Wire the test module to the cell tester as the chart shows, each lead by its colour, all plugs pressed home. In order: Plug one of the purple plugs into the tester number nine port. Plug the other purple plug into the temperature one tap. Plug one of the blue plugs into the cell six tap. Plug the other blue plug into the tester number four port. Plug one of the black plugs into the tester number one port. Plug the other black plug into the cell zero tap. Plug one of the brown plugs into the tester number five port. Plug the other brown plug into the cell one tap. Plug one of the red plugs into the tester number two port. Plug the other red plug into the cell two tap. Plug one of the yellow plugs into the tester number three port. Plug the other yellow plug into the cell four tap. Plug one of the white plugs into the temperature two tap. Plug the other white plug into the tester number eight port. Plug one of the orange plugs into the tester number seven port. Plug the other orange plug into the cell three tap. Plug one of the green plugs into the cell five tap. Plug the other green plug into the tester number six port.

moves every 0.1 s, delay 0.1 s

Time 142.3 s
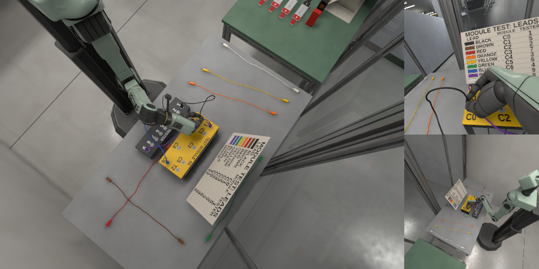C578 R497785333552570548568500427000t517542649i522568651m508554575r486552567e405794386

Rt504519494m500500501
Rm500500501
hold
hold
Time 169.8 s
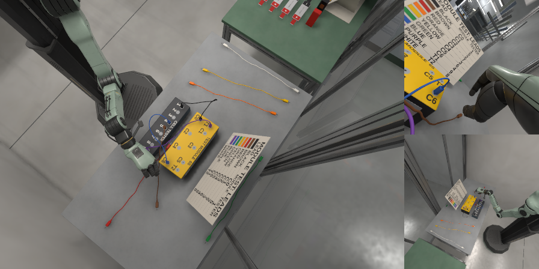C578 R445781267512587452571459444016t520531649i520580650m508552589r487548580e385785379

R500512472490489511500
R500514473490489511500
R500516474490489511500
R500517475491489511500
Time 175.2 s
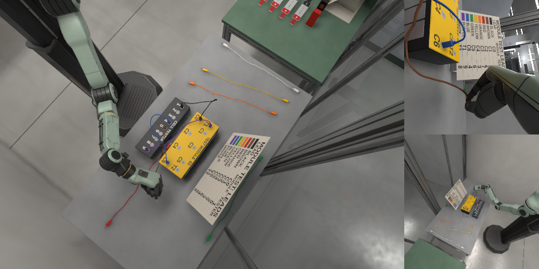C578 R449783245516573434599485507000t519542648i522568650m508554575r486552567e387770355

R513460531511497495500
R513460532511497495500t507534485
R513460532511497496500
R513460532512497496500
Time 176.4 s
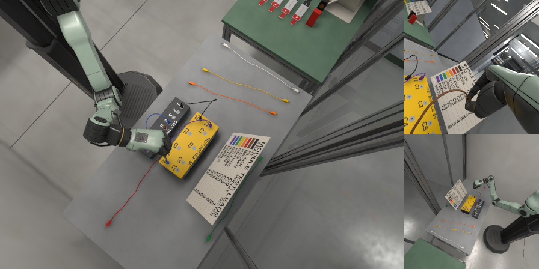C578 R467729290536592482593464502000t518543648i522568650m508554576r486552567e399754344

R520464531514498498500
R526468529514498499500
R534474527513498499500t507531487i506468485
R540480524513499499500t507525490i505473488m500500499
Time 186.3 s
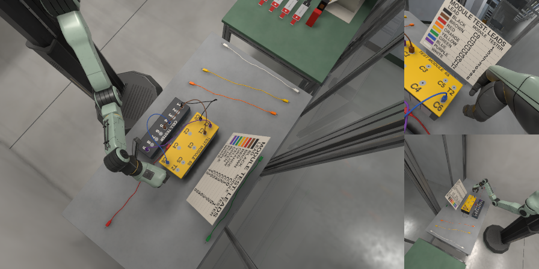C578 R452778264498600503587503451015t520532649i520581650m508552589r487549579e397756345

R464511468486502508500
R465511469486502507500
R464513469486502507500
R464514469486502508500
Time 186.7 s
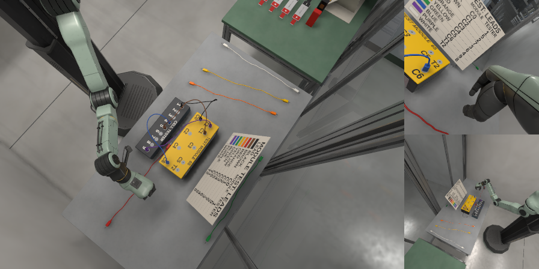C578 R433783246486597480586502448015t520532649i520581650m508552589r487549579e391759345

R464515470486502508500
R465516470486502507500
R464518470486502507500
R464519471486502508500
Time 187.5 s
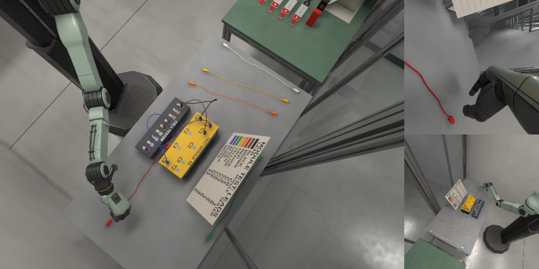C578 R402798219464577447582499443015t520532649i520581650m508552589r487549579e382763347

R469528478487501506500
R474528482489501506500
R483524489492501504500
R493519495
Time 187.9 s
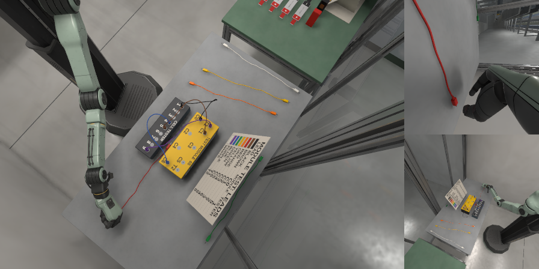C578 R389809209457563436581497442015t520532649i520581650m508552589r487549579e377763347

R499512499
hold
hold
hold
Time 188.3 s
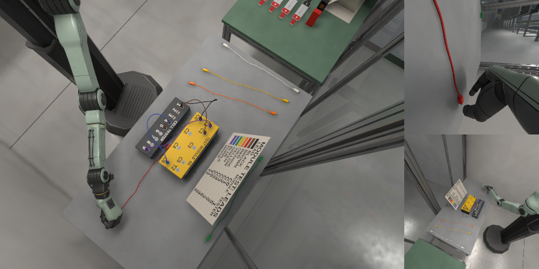C578 R388813209456562435581496442015t520532649i520581650m508552589r487549579e377763346

hold
R500508499500499500500
R500515499499498500500
R499516499
R500513499500499500500
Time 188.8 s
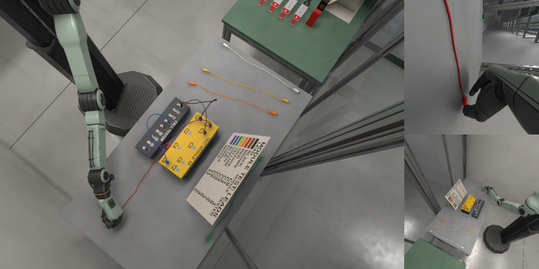C578 R388817208457561434582496443015t520532649i520581650m508552589r487549579e377762345

R500507500
hold
R500502501500500500500
Rt503499500
Rt502502500i500498500
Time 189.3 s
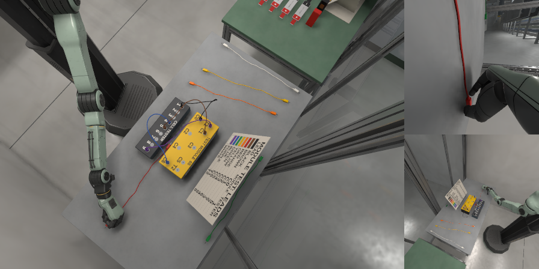C578 R388819208457561433583496444015t517532649i520581650m508552589r487549579e377760343

Rt502505500i500495500
hold
Rt502505500i501494500
Rt502505500i501494500
Rt502505500i501494500
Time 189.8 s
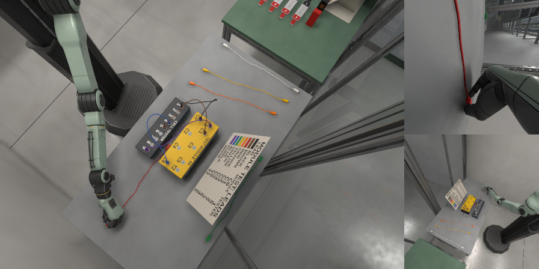C578 R388819208457561433583496444009t518536649i521576650m508552589r487549579e377760344

Rt501505500i501493500
Rt501505500i501493500
Rt501505500i501492499
Rt501507498i501490497
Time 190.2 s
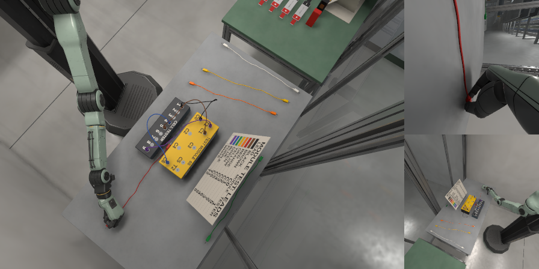C578 R388819208458561433583496444002t519541649i521572652m508552589r487549579e377760344

Rt503520493i504477491m500500497r500500497
Rt505532485i507466483m500499496
Rt505535484i508463481r500500496
Rt505536484i508463481m500500496r500500497
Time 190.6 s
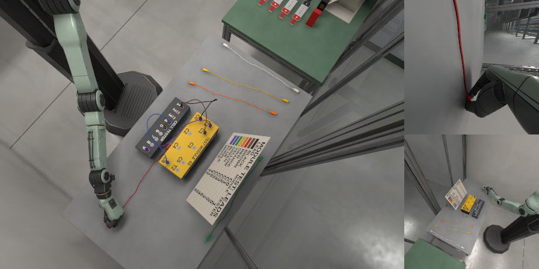C578 R388819208458561433583495444000t519543648i521569651m508552587r487549577e377760344

Rm500500496r500500497
Rm500500496r500500497
Rm500500496r500501497
R499501501
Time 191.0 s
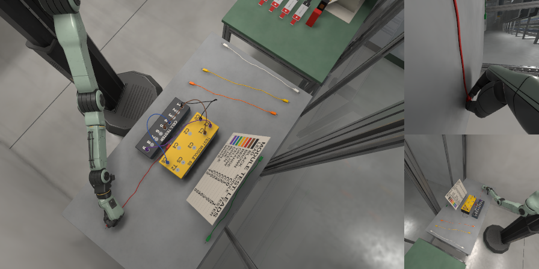C578 R388819208458561433583495444000t517543648i521569651m508552582r487549573e377760344

R499493501t507535484m500500496r500501497
R499482501
R500467500t507530488i506469486m500501497r500501497
R500457500499500499500t506522492i504476490m500501497r500501497
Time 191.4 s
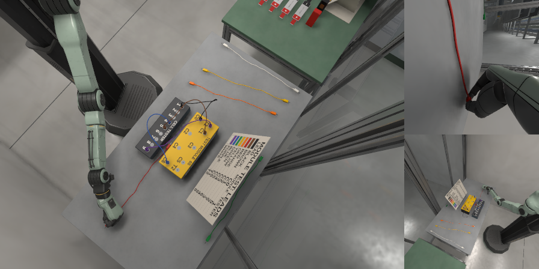C578 R388816208458561433583496444000t517543648i521569651m508552578r487550570e376762345

R500450500499501499500t506520493i504478492m500501498r500501498
R500447500499501499500t506524491i505475490m500501499r500501499
R502446501499501499500t506528489i506471487
R503446502499501499500t506531487i507467485
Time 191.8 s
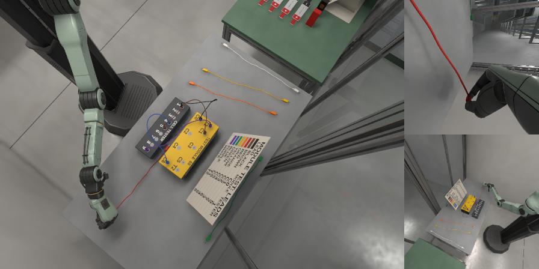C578 R388795208458561433582494444000t518543648i521569651m508553575r487551567e376764347

R504446503498501499500t506534485i507464482
R506446505498501499500t507536484i508463481
R507447507499501498500
R508447508498501498500
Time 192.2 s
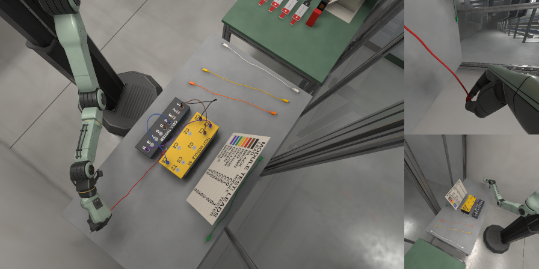C578 R390768210459560431581491443000t518543648i521569651m508554575r487552567e378761345

R510447509498501498500
R512447510498501498500
R513448511
R513449512499501498500
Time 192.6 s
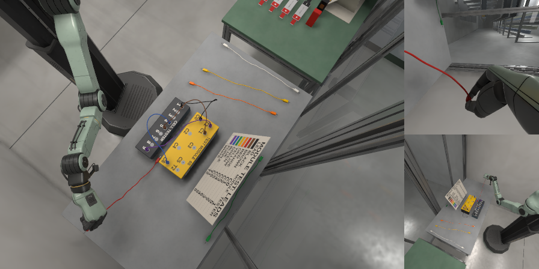C578 R394745215460559430580486442000t518543648i521569651m508554575r487552567e381757341

R513449513498501498500
R512449512498501498500
R511448511498501498500
R509448511498501497500t508533486i507466484
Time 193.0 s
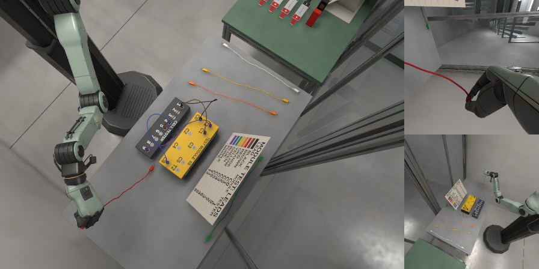C578 R399725220461558429579483442000t518543648i521569651m508554575r487552567e384752338

R508448511498502497500t507526490i505473488r500501500
R507448510498502497500t506519494i504480493m500501499r500501499
R507448509498501497500t505517494i503482493m500501500
R506447509498501497500r499500500
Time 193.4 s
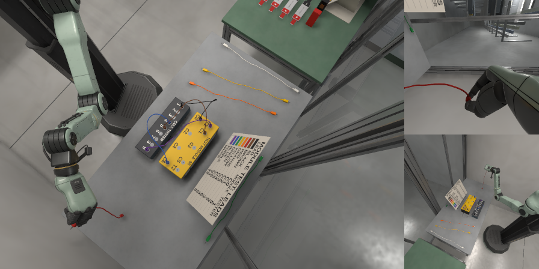C578 R403702224462558428577477441000t519543648i523569651m508554575r486552567e388741332

R504447509498501498500m500500501r500499501
R503448510497501498500
R505449514497501497500
R509451519498500496500
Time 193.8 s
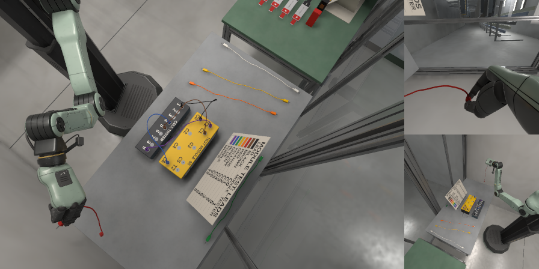C578 R405679228463556426575472441001t520542648i521569651m508555575r486552567e391727326

R513455525498500496500
R515461531497501497500
R518469538497501497500
R521476542498501496500t503520494i503480493
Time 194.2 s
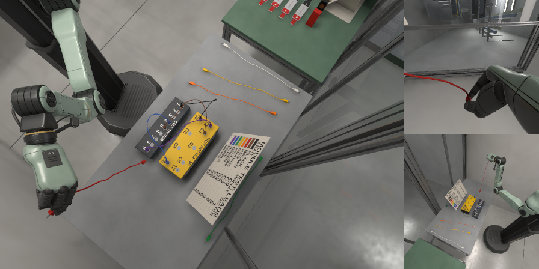C578 R410659239466556424573465441001t520542648i521569651m508555575r486552567e397715324

R523485545498501496500t504523492i504477491
R524492547498501497500t504527490i505473489
R524498547498501497500t505530488i506470486
R524501547499502496500t506533486i507467484
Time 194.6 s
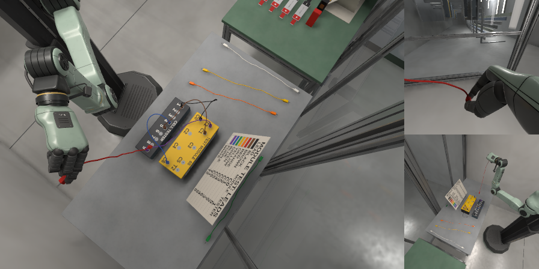C578 R421651262469554422570458443000t519542649i521569651m508555575r486552567e413715330

R524502548499502496500t506536484i507464482
R525502548499501496500
R525502548499501496500
R524502548499501496500
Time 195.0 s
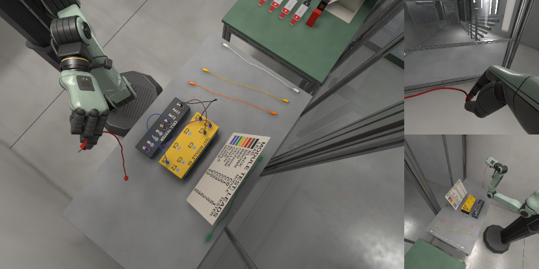C578 R430651280471554421567452443000t519542648i522568651m508555575r486552567e426717338

R524502548499501496500
R525502548498501496500
R525502548499501496500
R524501548499501496500
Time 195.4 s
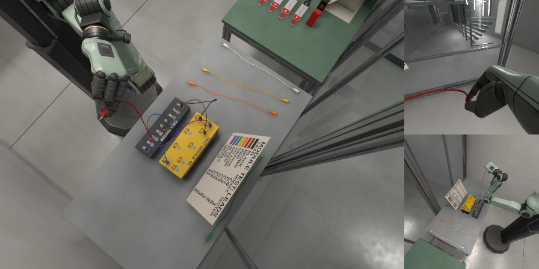C578 R442652304475553419562445444000t519543648i522568651m508555575r486552567e447719360

R524501548499501496500
R524502548499501495500
R524501548499501495500
R524501548499501496500
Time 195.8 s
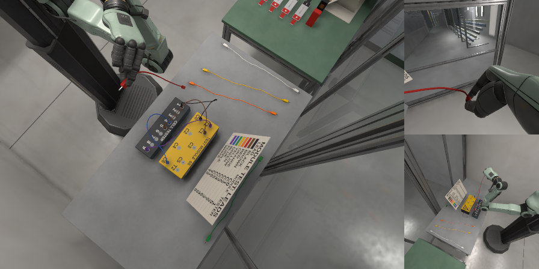C578 R451653323479554419558440445000t519543648i522568651m508555575r486552567e458721378

R525502548499501496500
R523502545499500496500
R514500528499500497500
hold
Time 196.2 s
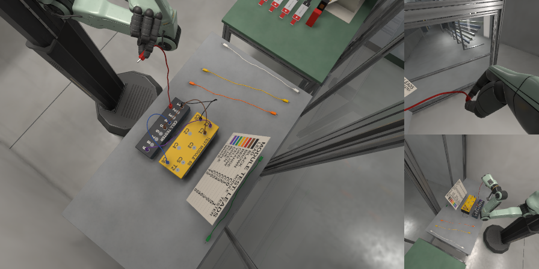C578 R462653344482554418553435446000t519543648i522568651m508555575r486552567e465724405

Rt507534485i506467484
R499501496t506527490i504473489m500500499r500501499
Rt505520494i503481493
Rt505518494i502482493
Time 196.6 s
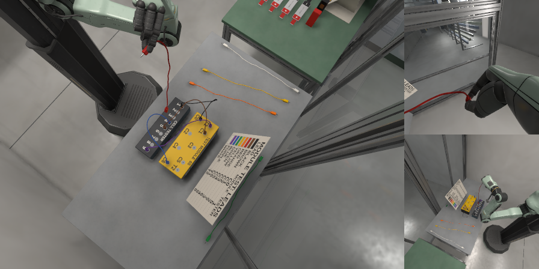C578 R462653345483554418552434446000t519543648i523569651m508555575r486552567e465724407

R501500503
R501500502m500500501r500500501
hold
hold
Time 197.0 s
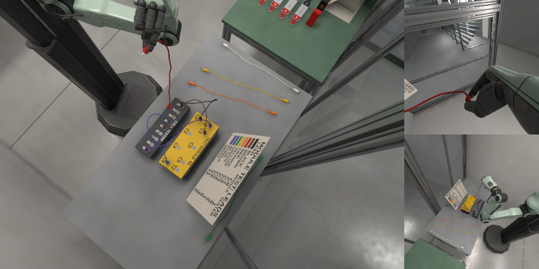C578 R463653347483554418553434446001t520542649i521569651m508555575r486553566e465724408

hold
R510500521500500498500
R520501541500500495500
R524500551499500494500t504522492i504478492r500499500
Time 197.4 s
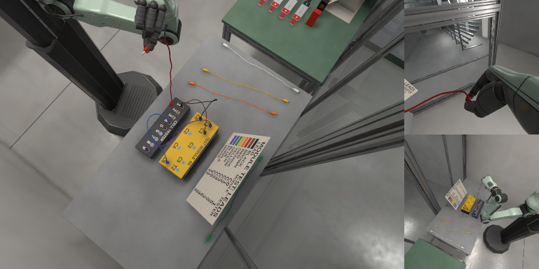C578 R466654352484555418551433446001t520542649i521569651m508555575r486553567e466726418

R525500551499500495500t504525491i505475490
R524501548500500495500t504529489i505471488
R523502545500500494500t505532487i504468485
R523502545500500494500t507534485i502464482
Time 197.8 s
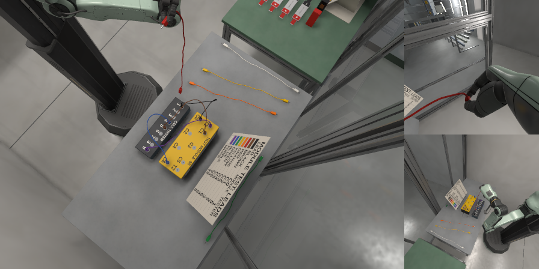C578 R477654375489555417545429446000t518543648i525569651m508555575r486552567e463728439

R523502547501499494500t509536483i506463481
R523505548501499494500i507464482
R523509546501500494500
R522516543501500494500
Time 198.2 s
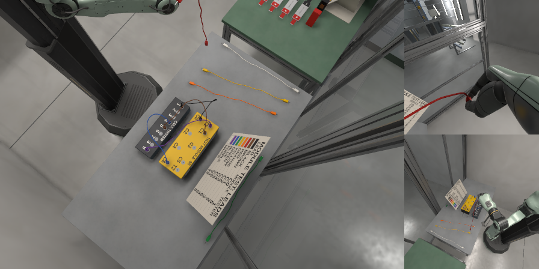C578 R486655393494557418539425446000t518543648i522569651m508555575r486552567e459728451

R521522541502499494500
R519529538502499493500
R517534535503499493500
R515539531503499494500
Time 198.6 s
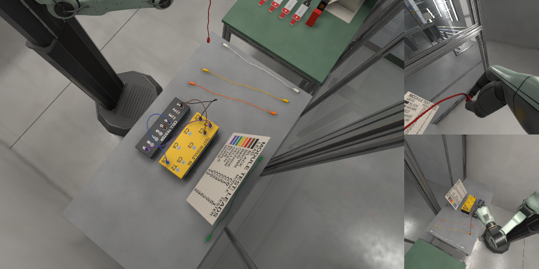C578 R495665412501558419532423445000t518543648i522569651m508555575r486552567e453734461

R513542526503500494500
R510546521504500493500
R508548517504499493500t510535484
R507549515504499494500t509533486i506466484
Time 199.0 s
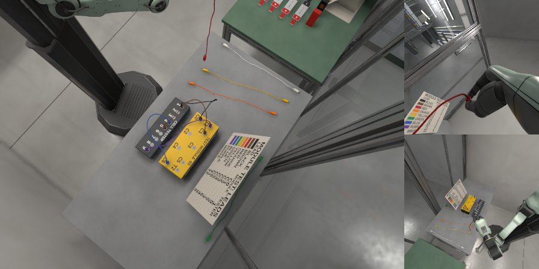C578 R501684424507561421524422442000t518543648i522569651m508555575r486552567e445744464

R507549514505500494500t509534485i506465483
R506550513505500493500t509536484i507464482
R505551510505499493500
R501551503506500493500
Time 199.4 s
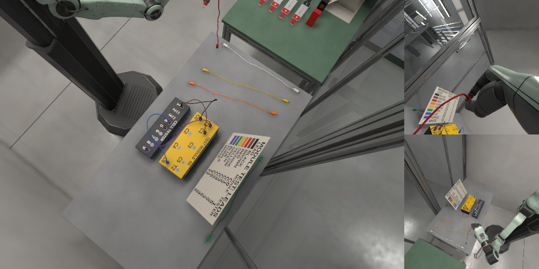C578 R505707431515565425516424437000t519543648i522569651m508555575r486552567e437756462

R498551496506500493500
R494550488506500493500
R491547481507500493500t508533485i507466484
R487542473507500493500t508534484i507465483
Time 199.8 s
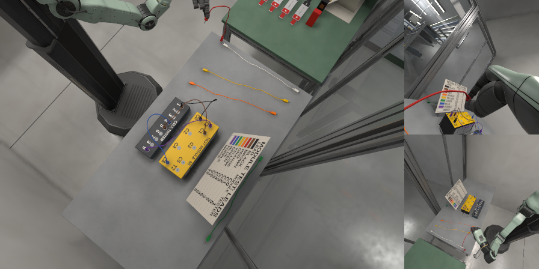C578 R504730430523569431508428431000t520543649i521569651m508555575r486552567e428768456

R484537466507501492500t508536483i508464482
R482531462508501492500
R480527458508501493500
R479524456508501493500
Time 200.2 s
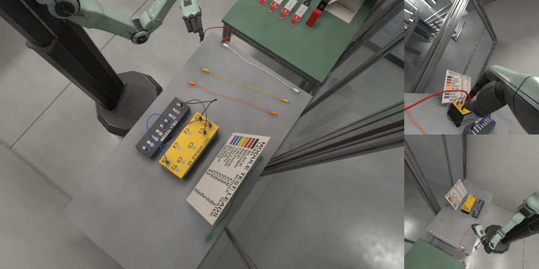C578 R497749414532573440499437422000t521543649i521569651m508555575r486552567e413782440

R479522456509502493500
R478522456509502492500
R479522455509502492500
R479521455510502493500
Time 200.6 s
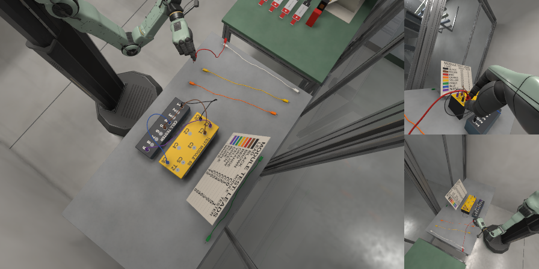C578 R488759394540577450490450414000t521543649i521569651m508555575r486552567e400789428

R478522455511503493500
R478522455511503492500t506536484
R479522456511504492500
R480523457512504492500
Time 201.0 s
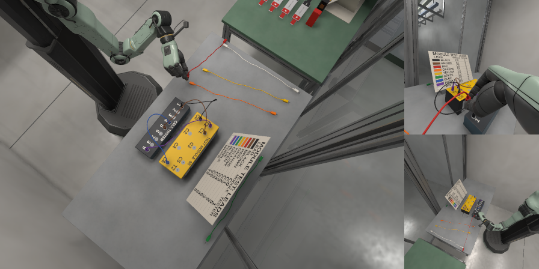C578 R480768377547579461483465408000t521543649i521569651m508555575r486552567e390792421

R480524457512504492500
R481526459512504493500
R482528461511504494500
R485531468509504495500
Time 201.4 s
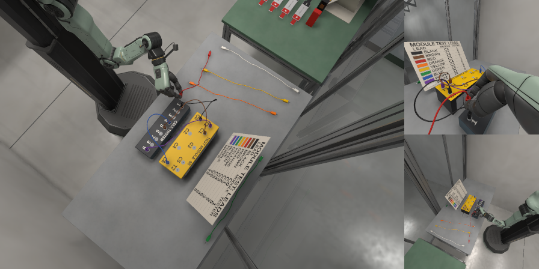C578 R471781356556580476474489404000t520543649i521569651m508555575r486552567e377794417

R489533478507503497500
R495527488504502498500
R499518496502502499500
R500510499t505534485i507465483
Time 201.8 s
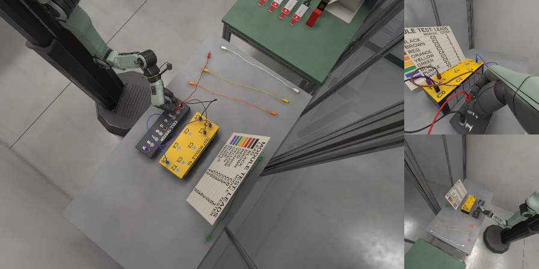C578 R467792348559579482471499404000t520543649i521569651m508555575r486552567e372795418

Rt504527489i505471487m500500499r500501499
Rt504520493i504478492m500500498
Rt503517494i502482493m500500499
Ri501481493
